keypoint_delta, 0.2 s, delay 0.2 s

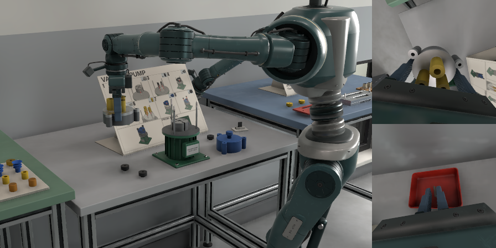R -24 611 2175, -55 71 43, 68 9 73, 14. L -206 434 1458, 0 100 0, -12 0 99, 93. Base. Camera 655, 0 31 95, 100 0 0

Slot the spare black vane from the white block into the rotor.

R529468473519529471525518497 L501497500501499490498500510 B500500500
